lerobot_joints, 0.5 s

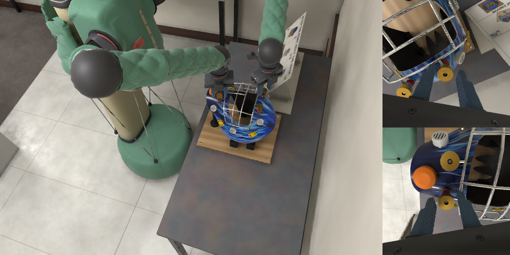R joints 139 30 -136 132 115 -53 142, 553 -101 1011, 0 0 -100, 92 40 0, 34. L joints 105 28 -101 107 -79 82 -138, 711 -12 1012, 0 0 -100, 58 82 0, 34. Torso joints 615. Base. Camera 880 -822 2044, -30 44 -85, 90 43 -10
{"right_j1.pos": 138.8, "right_j2.pos": 30.0, "right_j3.pos": -136.4, "right_j4.pos": 131.6, "right_j5.pos": 114.7, "right_j6.pos": -53.2, "right_j7.pos": 142.2, "right_grip.pos": 31, "left_j1.pos": 105.1, "left_j2.pos": 27.8, "left_j3.pos": -101.4, "left_j4.pos": 106.6, "left_j5.pos": -78.9, "left_j6.pos": 82.2, "left_j7.pos": -138.4, "left_grip.pos": 31, "t1.pos": 615.1, "forward.pos": 0.0, "left.pos": 0.0, "turn_left.pos": 0.0}

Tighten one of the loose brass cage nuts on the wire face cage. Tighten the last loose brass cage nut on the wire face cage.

{"right_j1.pos": 131.9, "right_j2.pos": 35.3, "right_j3.pos": -128.5, "right_j4.pos": 131.7, "right_j5.pos": 109.2, "right_j6.pos": -60.8, "right_j7.pos": 87.2, "right_grip.pos": 31, "left_j1.pos": 108.4, "left_j2.pos": 27.1, "left_j3.pos": -105.3, "left_j4.pos": 106.6, "left_j5.pos": -76.4, "left_j6.pos": 79.1, "left_j7.pos": -80.2, "left_grip.pos": 31, "t1.pos": 615.4, "forward.pos": 0.0, "left.pos": -0.1, "turn_left.pos": 0.0}
